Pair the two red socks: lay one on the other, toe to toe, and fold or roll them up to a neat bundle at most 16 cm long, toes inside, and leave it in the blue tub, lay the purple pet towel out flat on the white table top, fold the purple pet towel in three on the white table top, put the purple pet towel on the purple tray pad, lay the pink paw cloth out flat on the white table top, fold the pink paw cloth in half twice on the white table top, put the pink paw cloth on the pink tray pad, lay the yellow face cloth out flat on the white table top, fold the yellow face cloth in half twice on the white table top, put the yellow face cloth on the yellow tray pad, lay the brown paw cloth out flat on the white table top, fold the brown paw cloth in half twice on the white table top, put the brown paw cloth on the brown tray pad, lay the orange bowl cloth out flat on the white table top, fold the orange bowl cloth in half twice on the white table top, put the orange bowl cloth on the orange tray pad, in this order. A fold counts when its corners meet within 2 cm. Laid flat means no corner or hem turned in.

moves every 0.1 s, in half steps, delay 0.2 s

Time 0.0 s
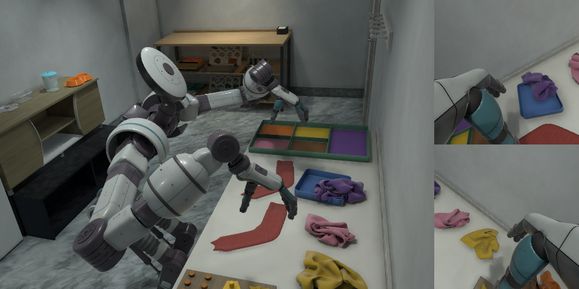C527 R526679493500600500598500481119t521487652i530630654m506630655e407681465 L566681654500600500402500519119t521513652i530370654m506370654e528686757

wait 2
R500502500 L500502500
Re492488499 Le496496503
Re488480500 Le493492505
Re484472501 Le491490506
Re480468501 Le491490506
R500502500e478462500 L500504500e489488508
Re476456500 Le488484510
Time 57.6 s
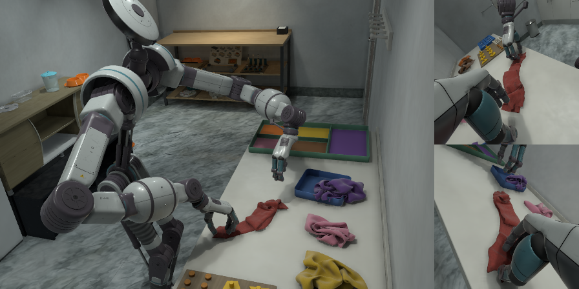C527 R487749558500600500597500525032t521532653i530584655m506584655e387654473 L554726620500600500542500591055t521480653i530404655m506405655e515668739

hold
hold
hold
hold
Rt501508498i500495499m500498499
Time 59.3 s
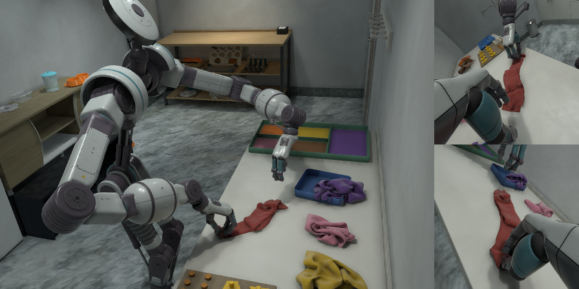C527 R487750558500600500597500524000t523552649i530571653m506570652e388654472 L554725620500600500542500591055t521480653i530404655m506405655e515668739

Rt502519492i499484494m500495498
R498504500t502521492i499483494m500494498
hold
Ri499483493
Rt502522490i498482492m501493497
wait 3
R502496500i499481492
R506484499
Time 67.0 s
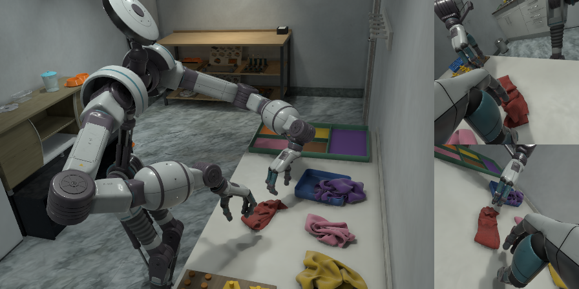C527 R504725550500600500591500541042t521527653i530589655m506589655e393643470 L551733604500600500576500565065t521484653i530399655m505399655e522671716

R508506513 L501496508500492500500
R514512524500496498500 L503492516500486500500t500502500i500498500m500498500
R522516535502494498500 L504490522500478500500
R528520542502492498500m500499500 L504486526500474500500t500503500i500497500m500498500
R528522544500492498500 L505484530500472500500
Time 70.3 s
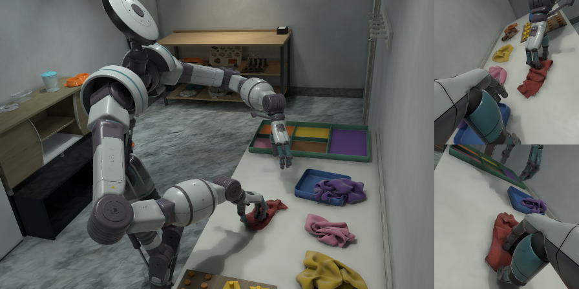C527 R518749572505600503581494559029t522535653i530584654m506585654e412672480 L555717635501600500476500597089t521497653i530387655m505387654e502662763

Rt501514495
R498506498t501514496i499488497m500493499
Rt501510497i500490497
Rt502514495i500487496m500494499
Rt502513496
Rt502514495i500487496m500494499
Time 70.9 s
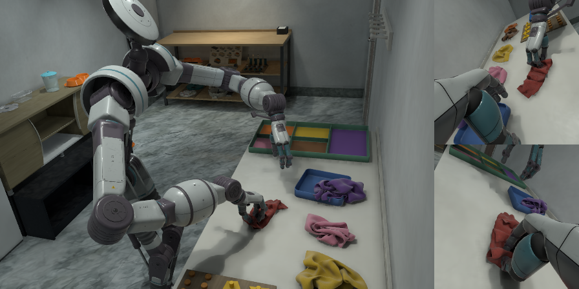C527 R518749572505600503581494559004t522550649i529574653m506575652e412672480 L555717635501600500476500597089t521497653i530387655m505387654e502662763

Rt502516494i500485495m501494498
Rt502518493i500484495m501493498
R500508498t502519493i500483495m501493498
Ri499483494m500492498
R498508498t502520492i499482493m500492497
Rt502521491i499482493m500491497
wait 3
Rt503522491
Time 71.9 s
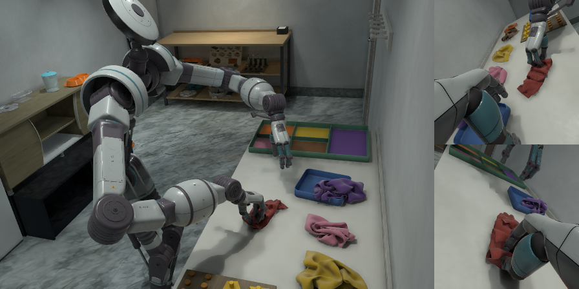C527 R519749572505600503581494559002t522550651i530572654m505573654e412672480 L555717635501600500476500597089t521497653i530387655m505387654e502662763

hold
Ri499481493
hold
Rm500491497
hold
Rt503523491
Ri500481492m501491496
R500502498e506494497
R500494500t503524490i499480492
R502482502499500504500
R507470503497500505500
R512462508497500505500
R512462510497500505500
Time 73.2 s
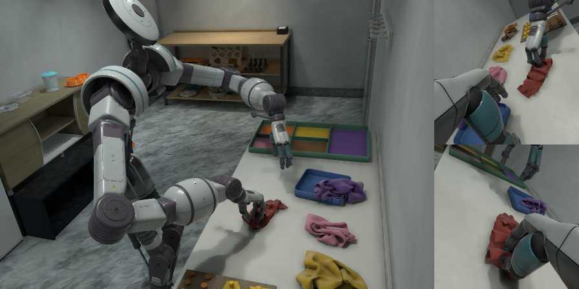C527 R519746572503600503581496559002t522550651i529573654m506572654e414670480 L555717635501600500476500597089t521497653i530387655m505387654e502662763

R514464512497500505500m501491496
R519466515
R523468518
R528470520
R530476521
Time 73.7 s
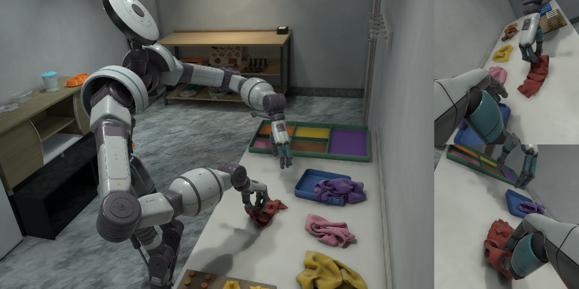C527 R523737575500600500581500559002t522550651i529573654m506572654e420670481 L555717635501600500476500597089t521497653i530387655m505387654e502662763

R531482525
R531492525
R533498525
R533504525
R533506527
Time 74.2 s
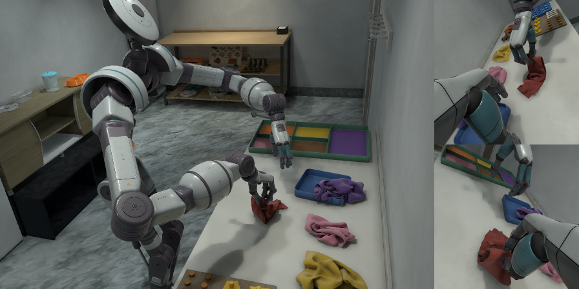C527 R531732581500600500581500559002t522550651i529573654m506572654e430674485 L555717635501600500476500597089t521497653i530387655m505387654e502662763

R533508527
R533510525
R528514523
R526520522
R523524518
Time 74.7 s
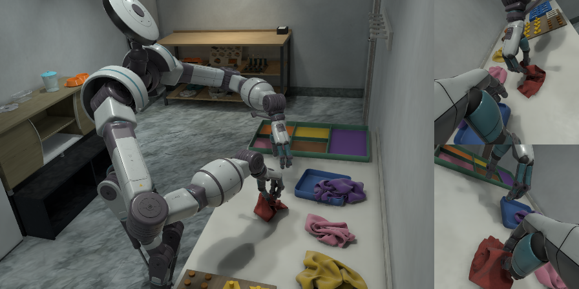C527 R539734588500600500581500559002t522550651i529573654m506572654e438679492 L555717635501600500476500597089t521497653i530387655m505387654e502662763

R521528515
R516526511
R512520508
R505512505
hold
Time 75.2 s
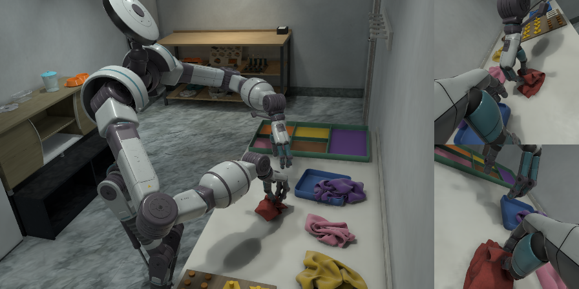C527 R545740592500600500581500559002t522550651i529573654m506572654e443683496 L555717635501600500476500597089t521497653i530387655m505387654e502662763

hold
hold
R500504500
R500508502
R501512504e504500501
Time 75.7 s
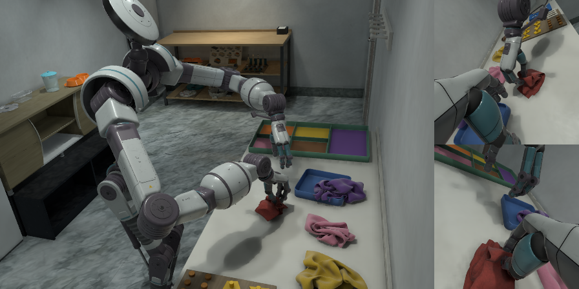C527 R545741592500600500581500559002t522550651i529573654m506572654e443683497 L555717635501600500476500597089t521497653i530387655m505387654e502662763

R501514506e508494499
R501514506e510490498
R501514504e508490499
R501512504
R499510504
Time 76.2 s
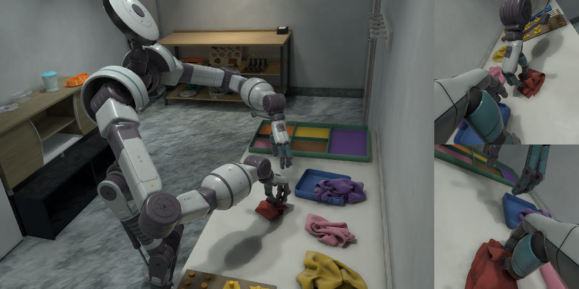C527 R545745593500600500581500559002t522550651i529573654m506572654e444682497 L555717635501600500476500597089t521497653i530387655m505387654e502662763

R498508502
hold
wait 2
R502502500
R502502502t503522491i501481493
R503502504t502515495i501486495m500494498
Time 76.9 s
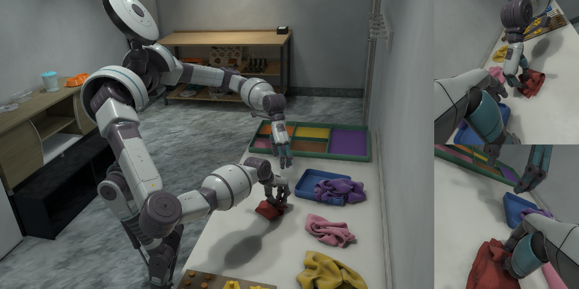C527 R545746594500600500581500559002t522550651i529573654m506572654e444682497 L555717635501600500476500597089t521497653i530387655m505387654e502662763

R503502504t500502499i500495498m500499499
R505502503t499489502i499505500m500505500
R505502503t499492502i499501500m500502500
R505500503t499489502i500505501m499505501
R504496501t500492501i500502500m500502500
